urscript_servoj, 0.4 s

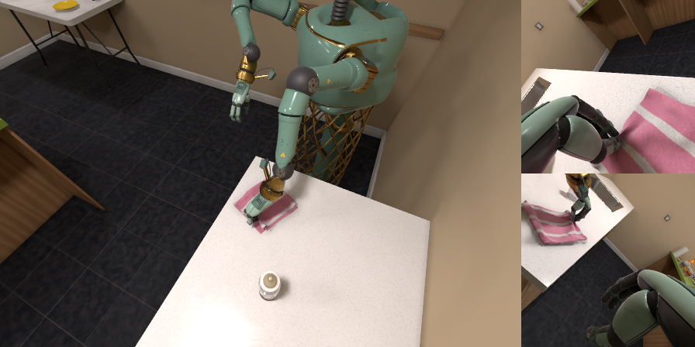R joints 114 17 61 114 64 43 -107, 384 31 133, 0 0 -100, 77 64 0, 36, tips 13 15 104, 18 64 105, 3 64 105. L joints 112 13 -28 88 -58 21 69, 449 373 29, -6 -3 -100, -92 -38 6, 0, tips 13 -36 102, 17 -47 104, 4 -45 103. Torso joints 794. Camera 539 676 714, -19 -54 -82, -94 33 0
servoj([1.9955, 0.2927, 1.0670, 1.9844, 1.1133, 0.7440, -1.8627]) # right
rq_move(141) # right
set_thumb([0.013, 0.015, 0.104]) # right
set_index([0.018, 0.064, 0.105]) # right
set_middle([0.003, 0.064, 0.105]) # right
servoj([1.9533, 0.2261, -0.4833, 1.5431, -1.0193, 0.3583, 1.2039]) # left
rq_move(255) # left
set_thumb([0.013, -0.036, 0.102]) # left
set_index([0.017, -0.047, 0.104]) # left
set_middle([0.004, -0.045, 0.103]) # left
set_torso([0.794])

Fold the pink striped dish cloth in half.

rq_move(139) # right
set_thumb([0.012, 0.014, 0.105]) # right
servoj([2.0452, 0.2006, -0.5101, 1.6489, -1.0228, 0.3704, 1.1834]) # left
set_thumb([0.014, -0.050, 0.096]) # left
set_index([0.017, -0.036, 0.100]) # left
set_middle([0.003, -0.043, 0.102]) # left
